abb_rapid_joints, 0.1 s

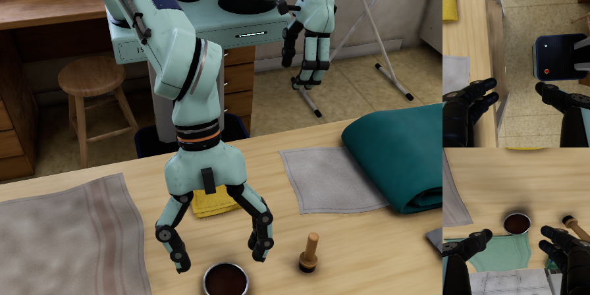R joints -6 66 0 43 -40 61 -87, 892 -155 75, 38 4 -92, 8 99 8, 91, tips 0 -57 177, 15 56 178, -15 56 178. L joints 34 35 57 120 -65 64 35, 491 134 103, 0 -19 -98, -100 0 0, 71, tips 0 48 177, 15 -46 178, -15 -46 178. Torso joints 497. Camera 1260 -251 630, -72 19 -67, 27 96 0
T_ROB_R: MoveAbsJ [-6.3,65.9,0.3,42.5,-40.5,61.2,-87.3], vmax, fine, tool0;
T_ROB_R: g_MoveTo 91.1;
T_ROB_R: Set_thumb [0.0,-57.4,176.6];
T_ROB_R: Set_index [15.2,56.0,178.0];
T_ROB_R: Set_middle [-15.2,56.3,178.1];
T_ROB_L: MoveAbsJ [34.3,34.8,57.2,119.5,-65.4,64.1,35.1], vmax, fine, tool0;
T_ROB_L: g_MoveTo 71.5;
T_ROB_L: Set_thumb [0.0,47.9,176.7];
T_ROB_L: Set_index [15.2,-46.2,178.4];
T_ROB_L: Set_middle [-15.2,-45.9,178.4];
Set_torso [496.9];

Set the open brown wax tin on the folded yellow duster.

T_ROB_R: MoveAbsJ [-5.2,70.6,1.1,36.1,-40.2,61.0,-89.9], vmax, fine, tool0;
T_ROB_R: g_MoveTo 91.8;
T_ROB_R: Set_thumb [0.0,-57.7,176.6];
T_ROB_R: Set_index [15.2,56.9,178.0];
T_ROB_R: Set_middle [-15.2,56.7,178.1];
T_ROB_L: MoveAbsJ [34.3,34.8,57.2,119.5,-65.4,64.2,35.1], vmax, fine, tool0;
T_ROB_L: g_MoveTo 72.1;
T_ROB_L: Set_thumb [0.0,48.2,176.7];
T_ROB_L: Set_index [15.2,-46.5,178.4];
T_ROB_L: Set_middle [-15.2,-46.3,178.4];
